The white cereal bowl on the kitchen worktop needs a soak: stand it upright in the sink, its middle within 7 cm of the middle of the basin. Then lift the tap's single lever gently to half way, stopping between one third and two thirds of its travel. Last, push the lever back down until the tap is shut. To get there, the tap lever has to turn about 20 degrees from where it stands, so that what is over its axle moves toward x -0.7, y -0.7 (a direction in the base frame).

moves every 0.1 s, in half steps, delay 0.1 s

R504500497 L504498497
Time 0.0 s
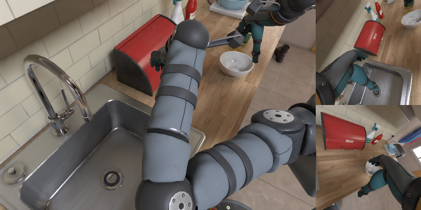C550 R569595393500600499477501597096t515488623i521606624m504606625r487607622l472604602e641551386 L513599358501600500523500403096t515512623i521394624m504394625r487393622l472396602e505576274

R506500499 L504498499
R510498501 L505498503m500501500r500501500
R519498503 L507500509500498498500t500499500i500501500l500501500
R527500504500502500500 L510502515499496496500
R535500505 L511500521499494496500t500496501i500503501m500502500r500502500l500501501
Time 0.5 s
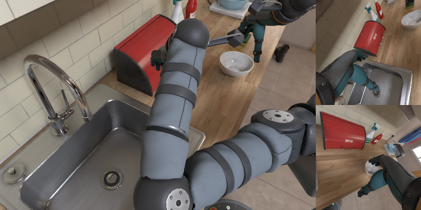C550 R572595394500600499477501597096t515488623i521606624m504606625r487607622l472604602e644551386 L514599360502600500524499403096t515511623i521395624m504395625r487394622l472397603e504576277

R544500508500504500500 L514500526497494496500t500498501m500503500r500503500l501503502
R546500510 L516500528497494496500t500498501
R540500509500502500500 L514500526497494496500l500501501
R535500507500502500500 L511500523499494496500e482514547
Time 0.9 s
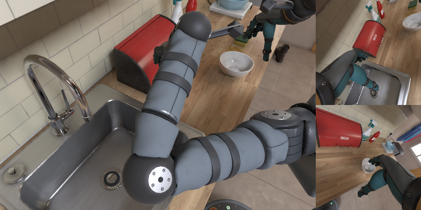C550 R580595396500600499480501598096t515488623i521606624m504606625r487607622l472604602e652552387 L517600366505600498529497404096t515509624i521398625m504397625r488397622l473399604e498579289

R535500507500502500500 L513502520499494494500t500498500i500502500m500502500r500502500l500501500e491500534
R542500508500504500500 L516504524499492494500t500497501m500501500e503466518
R548500509 L517506532497492494500t500499500m500501500r500501500e511438509
R554500511500504500500 L519506538497492492500t500496501i500502500m500501500r500504500l499500500e518426514
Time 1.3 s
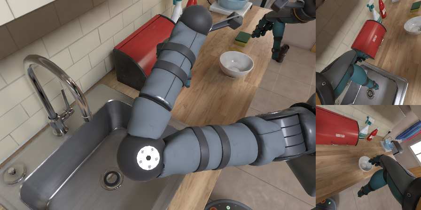C550 R588595398500600499482500598096t515488623i521606624m504606625r487607622l472604602e661553388 L519600372509600497534494406092t515506625i521400625m504399625r488399622l473403606e498572293

R562502513500504500500 L527508549499488490500t499500500m500502500r500502500
R571502516500504500500 L533510560498486488500t500498500m500501500r500505500l499500500
R573500518500504500500 L536516568498484486500t500487501i500506501m500504500
R573500518500506500500 L536520570498482486500t500498499i500504500m500504500r500504500l500501500
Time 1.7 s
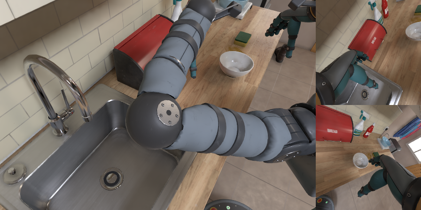C550 R602596402499600500485500599096t515488623i521606624m504606625r487607622l472604602e674558386 L525603383517598495541488410088t515504625i521402626m504400625r488403622l473405607e504555302

R571502516500506500500 L536520568498482486500t500500499i500503500m500505500r500504500
R569502515500504500500 L536518568498482486500t500501499i500502499m500505500r500505500l500501501
R571502514500504498500 L536516568500482488500t500497500i500503500m500505500
R573500516500506498500 L538518565500482488500t500496500i500504500m500505500r500504500l499501500e521494578
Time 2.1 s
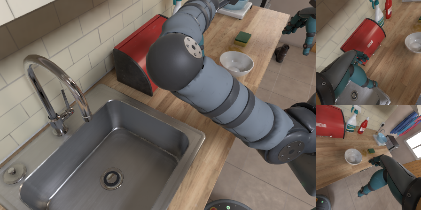C550 R617596406499600499488500599096t515488623i521606624m504606625r487607622l472604602e688563381 L533607399528596496551481416077t515499625i521408625m504406625r488408622l473409608e511546319

R571500518500506500500 L539520563500482488500t500496500i500505500m500505500r500503500e511514579
R563500517500504500500 L537524561500482488500t500496500m500505500r500504500l500503501e509522576
R557502514500504500500 L537524559502482488500t500496500i500504500m500504500e510526571
R548502509500504500500 L535524560502482488500t500496500i500504500m500504500r500504500l500504501e512530569
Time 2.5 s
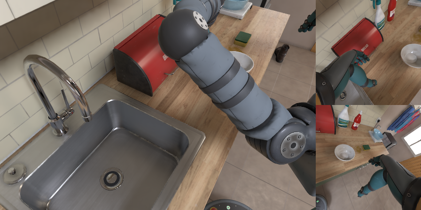C550 R632596410499600499492501600096t515488623i521606624m504606625r487607622l472604602e699570375 L542612414537593499560476424067t515495625i521413625m504413625r488413622l473411609e513550335

R539500507 L534522558503482490500t500496500m500503500l500503500e515532566
R529500504500502498500 L536524555503480490500t500495500i500503500r500504500l500503500e521530562
R519500503 L538526553503482490500t501484499i500508500m500505500r500502500e519542560
R512498502500502500500 L538530551503484490500t500498500i500503500m500504500r500503500l500502500e505574562
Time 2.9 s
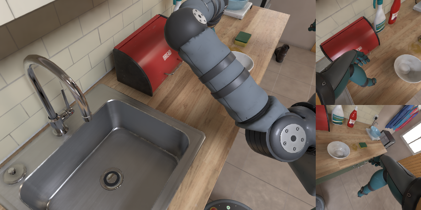C550 R640597412499600499494501600096t515488623i521606624m504606625r487607622l472604602e703572371 L551617428544589506568471433057t515489625i521417626m504416625r488417622l473415609e517558349

L527526537503486492500t500497500i500503500l500502500e497578549
L510514515t499505500i500499500e497546523
Li500499500
R499498494
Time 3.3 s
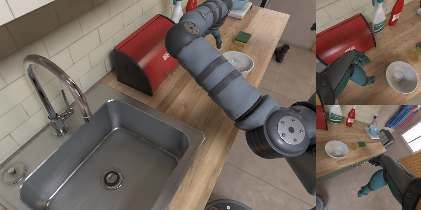C550 R641597413499600499495501600096t515488623i521606624m504606625r487607622l472604602e703573371 L556621435548587510572468438050t515485624i521421626m504420625r488419622l473417609e516568355

L499498496
hold
hold
hold
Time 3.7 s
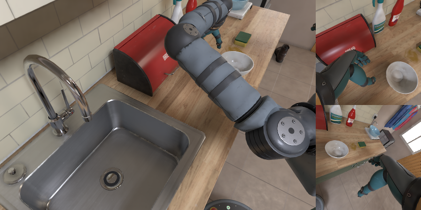C550 R641596413499600499495501600096t515488623i521606624m504606625r487607622l472604602e703573371 L556621435548587511571469437052t515487624i521420626m504420625r488419622l473417609e516568355

L495498495502500500500
L489494491502502500500e497492492
L482490486502506502500e494484487
L477488483505508503500e491482481
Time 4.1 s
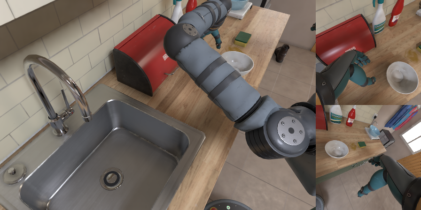C550 R641597413499600499495501600096t515488623i521606624m504606625r487607622l472604602e703573371 L554620434548587511571469436052t515487624i521420626m504420625r488419622l473417609e515566353

L473488480504508501500e488480473
L468488474504508499500e487476467
L464486471506510499500e484474460
L461484465508510499500e483474454
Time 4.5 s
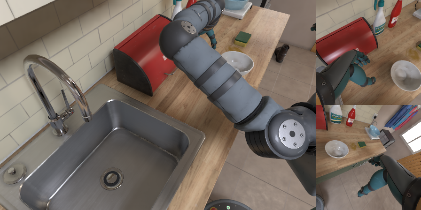C550 R641597413499600499495501600096t515488623i521606624m504606625r487607622l472604602e703573371 L548618430548587511567472431052t515487624i521420626m504420625r488419622l473417609e511560345

L458484459507508495500e483476448
L460486457509508493500e482480442
L461486455511508490500e481484438
L465488452514506486500e481490434
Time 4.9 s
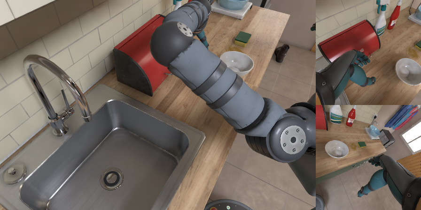C550 R641597412499600499495501600096t515488623i521606624m504606625r487607622l472604602e703573371 L539615421552584513561475425052t515487624i521420626m504420625r488419622l473417609e507556331

L471488452516504484500e482496432
L477488453518502481500e483504434
L484488456521500479500e483510434
L492490459523500477500e483518438
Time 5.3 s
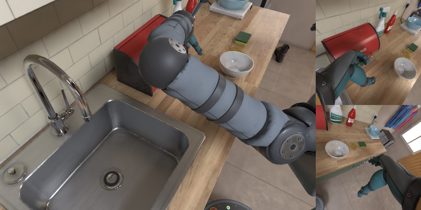C550 R641596412499600499495501600096t515488623i521606624m504606625r487607622l472604602e703573371 L533612412563574523556477420052t515487624i521420626m504420625r488419622l473417609e503556315

L499490462525498474500e486526441
L505490467525496474500e487532447
L512490472525496474500e486538456
L515492476525496476500e487540463
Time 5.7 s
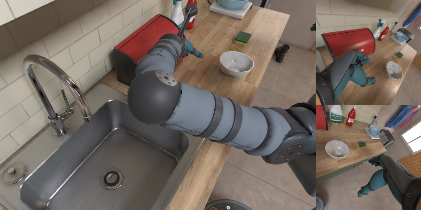C550 R641597412499600499495501600096t515488623i521606624m504606625r487607622l472604602e703573371 L534608405575555537553483417052t515487624i521420626m504420625r488419622l473417609e500563302

L517492479523494477500e490538469
L522490483519494477500
L522492487517496479500
L523494489516496482500
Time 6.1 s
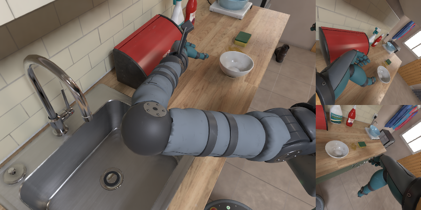C550 R641597412499600499495501600096t515488623i521606624m504606625r487607622l472604602e703573371 L538606402581534548554487417052t515487624i521420626m504420625r488419622l473417609e498571296

L521494489512496484500
L519494491510496486500e495526497
L517496494509496491500e493526495
L515498494505498493500
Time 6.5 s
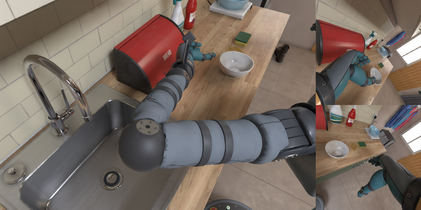C550 R641597412499600499495501600096t515488623i521606624m504606625r487607622l472604602e703573371 L542604401582520553556488418052t515487624i521420626m504420625r488419622l473417609e497577295

L509498495503498495500
L505498495
L501498496502500498500
hold
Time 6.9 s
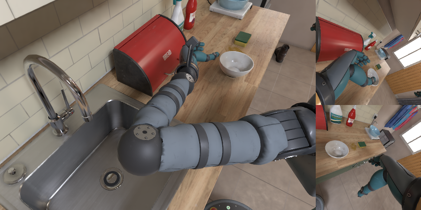C550 R641597412499600499495501600096t515488623i521606624m504606625r487607622l472604602e703573371 L544604400582517554556489418052t515487624i521420626m504420625r488419622l473417609e496579294

hold
hold
L501500496
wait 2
L500498500500502500500
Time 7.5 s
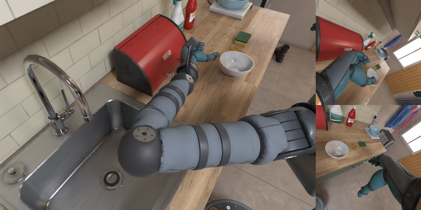C550 R641596412499600499495501600096t515488623i521606624m504606625r487607622l472604602e703573371 L544604400582516554556488418052t515487624i521420626m504420625r488419622l473417609e496579294

L500496502502504500500
L501496504504506499500
L503494508506506499500
L502494512506508499500
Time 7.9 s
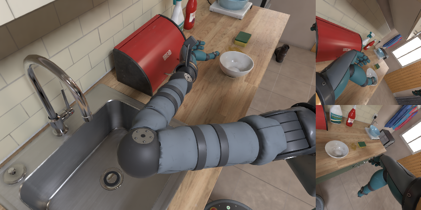C550 R641596412499600499495501600096t515488623i521606624m504606625r487607622l472604602e703573371 L544603402584515552553490416052t515487624i521420626m504420625r488419622l473417609e495583296

L502496514506510501500
L501498518506512501500
L501502524504512501500
L502506528505510503500e499560535
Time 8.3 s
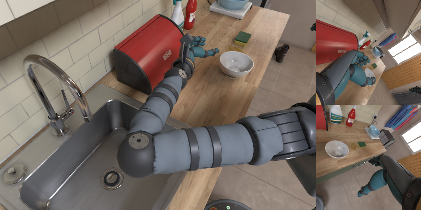C550 R641596412499600499495501600096t515488623i521606624m504606625r487607622l472604602e703573371 L545602406588513545546494412052t515487624i521420626m504420625r488419622l473417609e494593300

L502512532501508504500e501560538
L501520538497508505500e507564548
L502522546497508507500e512566557
L505530552493504507500e517560564
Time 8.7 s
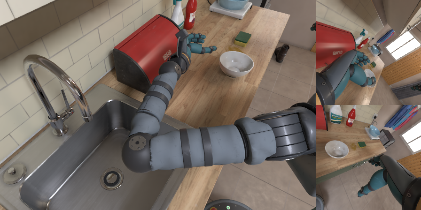C550 R641596412499600499495501600096t515488623i521606624m504606625r487607622l472604602e703573371 L545606414591516539540495408052t515487624i521420626m504420625r488419622l473417609e496607311

L508534557487502508500e522554570
L511538561483500510500e529550577
L513544565481498511500e536544580
L518544568479494511500e542536583
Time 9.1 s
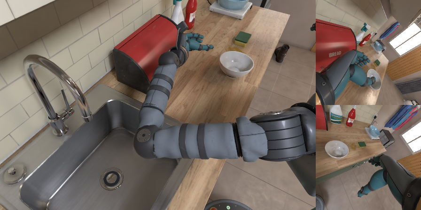C550 R641597413499600499495501600096t515488623i521606624m504606625r487607622l472604602e703573371 L547614427590525535539488409052t515487624i521420626m504420625r488419622l473417609e502618327

L524546567475492510500e549528586
L529544565471490510500e554522585
L533542560469488512500e560514584
L536538555470486514500e564504580
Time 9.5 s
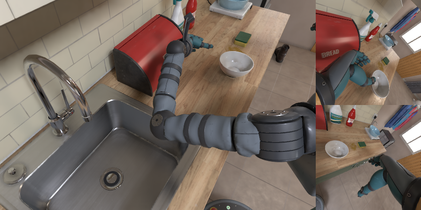C550 R641597413499600499495501600096t515488623i521606624m504606625r487607622l472604602e703573371 L552625443586539533545473415052t515487624i521420626m504420625r488419622l473417609e513623345

L539534549470484514500e567496575
L540530541472484514500e568492569
L541524533472484516500e567486563
L540518525474484516500e566482555
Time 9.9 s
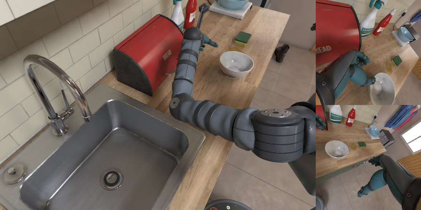C550 R641597413499600499495501600096t515488623i521606624m504606625r487607622l472604602e703573371 L560633453578555531557460428052t515487624i521420626m504420625r488419622l473417609e527621360

L539514517476484516500e565480547
L536510509478484517500e560478540
L533504503482484517500e555478535
L528500500486486514500e548478528
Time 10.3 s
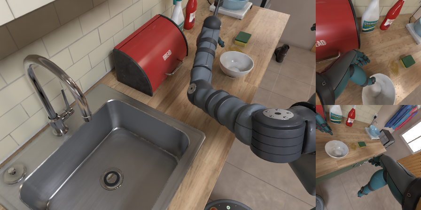C550 R641597413499600499495501600096t515488623i521606624m504606625r487607622l472604602e703573371 L569637457566569529570456444052t515487624i521420626m504420625r488419622l473417609e540617368

L524498497488488512500e544478522
L518498496490490512500e539482517
L514498496493492509500e530484514
L509498495495494505500e521488509
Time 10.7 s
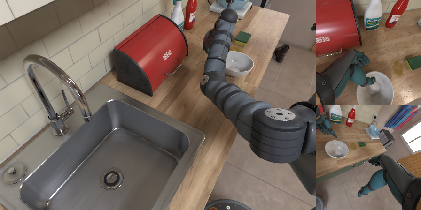C550 R641597413499600499495501600096t515488623i521606624m504606625r487607622l472604602e703573371 L573637458557577528579458454052t515487624i521420626m504420625r488419622l473417609e548614372

L503498495496498503500
L499498496
hold
hold
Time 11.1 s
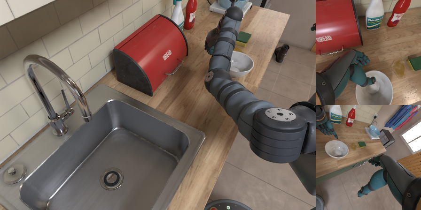C550 R641597413499600499495501600096t515488623i521606624m504606625r487607622l472604602e703573371 L574637457555579527580459456052t515487624i521420626m504420625r488419622l473417609e549613372

hold
hold
L499498492
hold
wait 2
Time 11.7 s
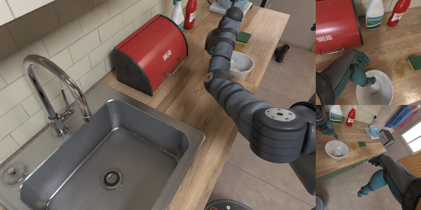C550 R641597413499600499495501600096t515488623i521606624m504606625r487607622l472604602e703573371 L574637457555579527580459456052t515487624i521420626m504420625r488419622l473417609e549613372

L497502496t500498500i500501500r500502500l500502500
L497506496t501492500i500504500m500502500r500504500l500504500
L499514496t500499500i500501500m500501500
L501522494t501491499i500505499m500503499r500504500l500503500
L501528494t500499500i500503500m500502500r500502500l500501500
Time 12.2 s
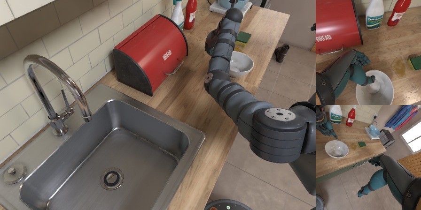C550 R641597413499600499495501600096t515488623i521606624m504606625r487607622l472604602e703573371 L575639457555579527580459456046t515483624i521422626m504421625r488423622l473421609e549615371

L501532494t500497500i500502500m500501500r500503500l500503500
L501534494t500489498i500507499m500504500
L503534493t500497500i500504500m500504500r500504500l500503500
L503532493m500504500l500503500
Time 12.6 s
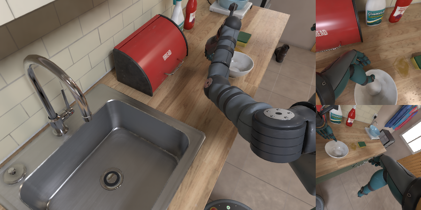C550 R641597413499600499495501600096t515488623i521606624m504606625r487607622l472604602e703573371 L575646456555579527580459456033t515474623i521429625m504425625r488426622l473424609e549619370

L503532493t499503501i500501500m500504500r500503500l500503500
L503528493502500502500t500497500m500501500
L503524493t500490498i500505499m500501499l500502500
L501516494t500501500i500499500m499500500
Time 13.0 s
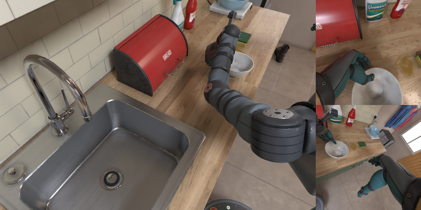C550 R641597413499600499495501600096t515488623i521606624m504606625r487607622l472604602e703573371 L576653456555579527580460456030t515474624i521430625m504428625r488429622l472427609e550623368

L499510496t500497499i500501500m500502500
Lt500505501i500499501m500501501
Lt500500501i500499500m500499500
L499498496t500496500i500502500m500501500
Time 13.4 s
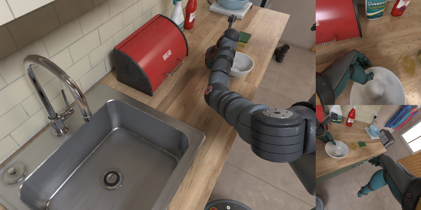C550 R641597413499600499495501600096t515488623i521606624m504606625r487607622l472604602e703573371 L576655456555579527580460456029t515473624i521431625m504429625r488430622l472428609e550623368

Lt500502500i501500500
Lt500499500i500501500r500503500l500503500
Lt500497500i500504500m500504500r500505500l500505500
Lt500497500i500504500m500504500r500505500l500505500
Lt500497500i500504500m500504500r500505500l500506500
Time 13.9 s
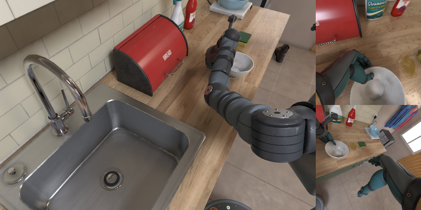C550 R641597413499600499495501600096t515488623i521606624m504606625r487607622l472604602e703573371 L577655455555579527580460456022t515470624i521434625m504432625r488433622l472432609e550623368

Lt500498500i500504500m500504500r500505500l500506500
Lt500497500i500504500m500504500r500505500l500506500
Lt500497500i500504500m500504500r500505500l500506500
Lt500497500i500504500m500504500r500505500l500506500
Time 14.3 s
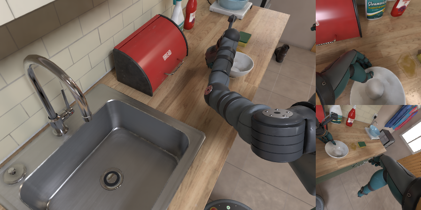C550 R641597413499600499495501600096t515488623i521606624m504606625r487607622l472604602e703573371 L577655455555579527580460456014t515467624i521439625m504437625r488439622l472439610e550623368

Lt500497500i500504500m500504500r500505500l500506500
Lt500501500i500504500m500504500r500505500l501505500
Li500504500m500504500r500505500
Lm500504500r500504500
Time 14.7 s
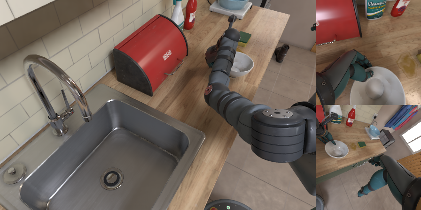C550 R641597413499600499495501600096t515488623i521606624m504606625r487607622l472604602e703573371 L577655455555579527580460456009t515467624i521443625m504442625r488446622l472446610e550623368

Li500499500m500505500
Lm500505500
Lt500498500i500502500m500499500r500502500l500501500
Lt501486496i499509497m500501498r500501500l500500499
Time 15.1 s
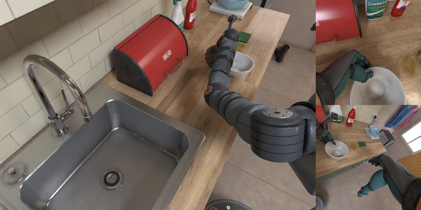C550 R641597413499600499495501600096t515488623i521606624m504606625r487607622l472604602e703573371 L577655455555579527580460456007t515467624i521443626m504448625r488449622l473447610e550623368

Lt503473490i499516494m500505497
Lt504467484i499520491m501508496r500501500l500501500
hold
Lt504470485i500521490m501508496r500502500l500502500
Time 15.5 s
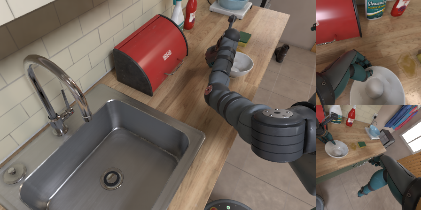C550 R641597413499600499495501600096t515488623i521606624m504606625r487607622l472604602e703573371 L577655455555579527580460456000t515461623i518445625m505447624r488450622l473448609e550623368

Lt504472486m500509496
Lt503472487
hold
hold
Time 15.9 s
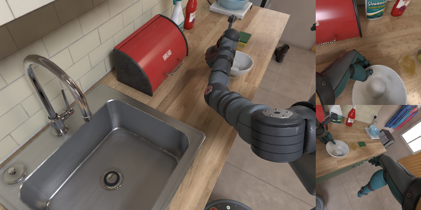C550 R641597413499600499495501600096t515488623i521606624m504606625r487607622l472604602e703573371 L577655455555579527580460456000t517461623i519445625m504448624r488452622l473450609e550623368

hold
L497494496t501472486
L497492496
L497486496
L497480496
L497474496
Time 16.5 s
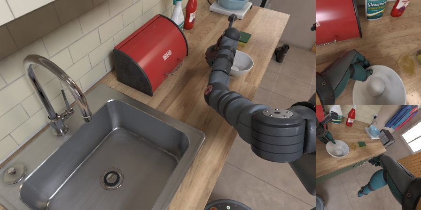C550 R641597413499600499495501600096t515488623i521606624m504606625r487607622l472604602e703573371 L577653455555579527580460456000t516461623i519446625m504448624r488452622l473450609e550622368

L497472496t501472486i500520491m500510495
L497472494r501505497
L497470492t501472486i500518492
L494470489
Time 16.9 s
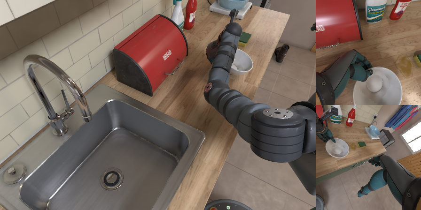C550 R641597413499600499495501600096t515488623i521606624m504606625r487607622l472604602e703573371 L576648455554579527581460456000t516462623i521447625m503447624r488451622l473450609e549621369

L492472487
L490476487i503519492r500503498
L492480487
L494484489
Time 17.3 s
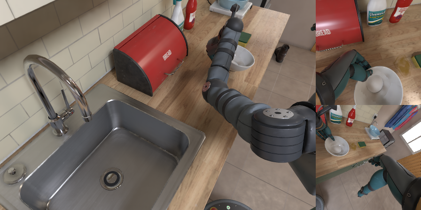C550 R641597413499600499495501600096t515488623i521606624m504606625r487607622l472604602e703573371 L575643453554579528581460456000t515462623i518447625m502448624r487452621l473450609e547620369

L497490492
L497494494
L497496496499500496500
L497498496
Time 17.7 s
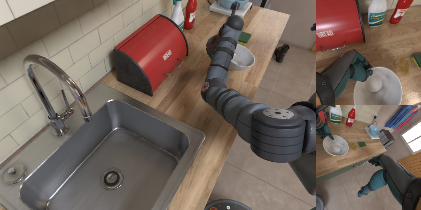C550 R641597413499600499495501600096t515488623i521606624m504606625r487607622l472604602e703573371 L574641452554579528580460456000t515462623i519447625m502448624r487452621l473450609e547620369

hold
hold
L497496494t501471486i501518491m502511494r501503499
L495498493
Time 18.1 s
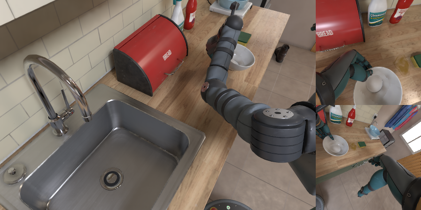C550 R641597413499600499495501600096t515488623i521606624m504606625r487607622l472604602e703573371 L574641452555579527580459456000t515462623i519447625m502448624r487452621l473450609e547620369

L490498489
L488496486
L485496482e481500497
L483496480e473498494
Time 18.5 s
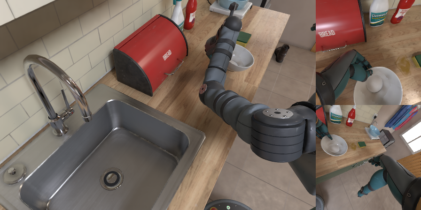C550 R641597413499600499495501600096t515488623i521606624m504606625r487607622l472604602e703573371 L572641450555579528580459456000t515462623i519447625m501448624r487452621l473450609e544622367

L479496477e469496492
L476496473t500471486m504511494e464496489
L473500469498500498500e460496486
L471500466497498496500e463504481
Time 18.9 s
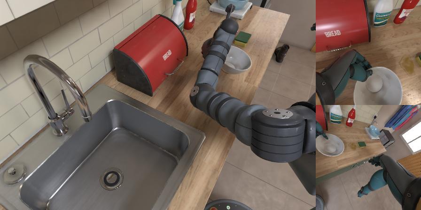C550 R641597413499600499495501600096t515488623i521606624m504606625r487607622l472604602e703573371 L567641445555579527580459456000t515462623i519448625m505447624r487452621l473450609e536622364

L468498462e468510476
L464498459i501516492
L459496455
L455496454500498498500
